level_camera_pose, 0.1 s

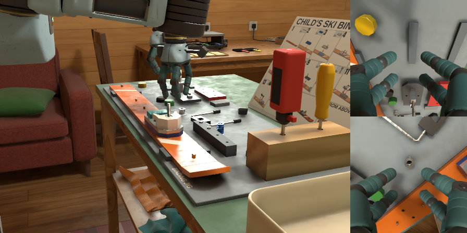R 2 249 1013, 0 100 0, -43 0 -90, 33, tips 19 -24 131, 19 25 131, -19 24 131, -19 -25 131. L -40 245 1322, 7 98 -20, 94 0 34, 32, tips 19 24 131, 19 -24 131, -19 -24 131, -19 24 131. Base. Camera 1140, 0 30 95, 100 0 0
R500562503500600500457500410033t500500500i500500500m500500500r500500500 L490561581507598480594500534032t500500500i500500500m500500500r500500500 B500500500

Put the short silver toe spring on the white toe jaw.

R501566503500600500442500418033 Lt500501500m500499500
